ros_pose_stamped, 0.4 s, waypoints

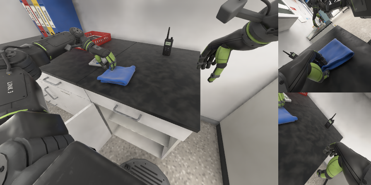R 450 -58 1014, 0 1 -100, 93 38 1, 62, tips 15 8 124, 21 85 126, 4 85 125, -13 86 122, -27 88 109. L 469 407 901, 5 -29 -96, -16 94 -30, 19, tips 15 -32 123, 21 -66 125, 4 -68 124, -13 -65 122, -28 -67 110. Camera 95 36 1195, 64 30 -71, 42 -91 0
right_pose: {position: {x: 0.4504, y: -0.0581, z: 1.0144}, orientation: {x: -0.559, y: -0.829, z: -0.004, w: 0.001}}
right_gripper: {position: 0.0621}
right_thumb: {thumb_x: 0.0146, thumb_y: 0.0080, thumb_z: 0.1241}
right_index: {index_x: 0.0210, index_y: 0.0850, index_z: 0.1256}
right_middle: {middle_x: 0.0038, middle_y: 0.0853, middle_z: 0.1253}
right_ring: {ring_x: -0.0128, ring_y: 0.0863, ring_z: 0.1220}
right_little: {little_x: -0.0274, little_y: 0.0884, little_z: 0.1095}
left_pose: {position: {x: 0.4685, y: 0.4067, z: 0.9007}, orientation: {x: -0.082, y: 0.985, z: -0.149, w: 0.011}}
left_gripper: {position: 0.0194}
left_thumb: {thumb_x: 0.0154, thumb_y: -0.0322, thumb_z: 0.1227}
left_index: {index_x: 0.0208, index_y: -0.0656, index_z: 0.1247}
left_middle: {middle_x: 0.0042, middle_y: -0.0676, middle_z: 0.1244}
left_ring: {ring_x: -0.0127, ring_y: -0.0652, ring_z: 0.1216}
left_little: {little_x: -0.0278, little_y: -0.0666, little_z: 0.1097}

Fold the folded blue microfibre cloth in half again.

right_pose: {position: {x: 0.4502, y: -0.0579, z: 1.0146}, orientation: {x: -0.559, y: -0.829, z: -0.004, w: 0.001}}
right_thumb: {thumb_x: 0.0146, thumb_y: 0.0081, thumb_z: 0.1242}
right_index: {index_x: 0.0210, index_y: 0.0852, index_z: 0.1256}
right_middle: {middle_x: 0.0039, middle_y: 0.0855, middle_z: 0.1253}
right_ring: {ring_x: -0.0127, ring_y: 0.0865, ring_z: 0.1220}
right_little: {little_x: -0.0273, little_y: 0.0885, little_z: 0.1097}
left_pose: {position: {x: 0.4685, y: 0.4048, z: 0.9013}, orientation: {x: -0.082, y: 0.985, z: -0.149, w: 0.011}}
left_gripper: {position: 0.0000}
left_thumb: {thumb_x: 0.0171, thumb_y: -0.0528, thumb_z: 0.1158}
left_index: {index_x: 0.0208, index_y: -0.0508, index_z: 0.1209}
left_middle: {middle_x: 0.0042, middle_y: -0.0586, middle_z: 0.1227}
left_ring: {ring_x: -0.0127, ring_y: -0.0613, ring_z: 0.1215}
left_little: {little_x: -0.0278, little_y: -0.0631, little_z: 0.1087}
